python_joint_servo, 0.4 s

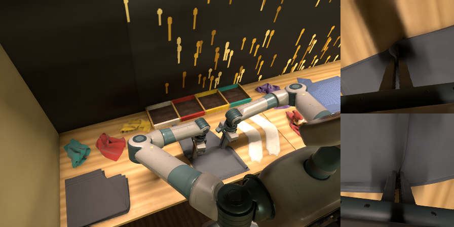R joints 77 28 -102 113 72 -74 0, 499 -70 18, 0 7 -100, 100 -4 0, 9. L joints 75 30 -99 112 71 -84 164, 506 116 17, 0 7 -100, 98 -19 -1, 8. Torso joints 736. Base. Camera -64 490 1097, 63 -25 -73, -38 -93 -1
right.servo_j([1.337, 0.494, -1.772, 1.968, 1.254, -1.298, -0.001])
right.gripper.move(0.009)
left.servo_j([1.311, 0.520, -1.736, 1.959, 1.233, -1.459, 2.866])
left.gripper.move(0.008)
torso.move(0.736)
base.move(0.000, 0.000, 0.000)

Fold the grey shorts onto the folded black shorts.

right.servo_j([1.357, 0.499, -1.762, 1.985, 1.275, -1.315, 0.004])
right.gripper.move(0.005)
left.servo_j([1.329, 0.522, -1.724, 1.974, 1.255, -1.477, 2.870])
left.gripper.move(0.005)
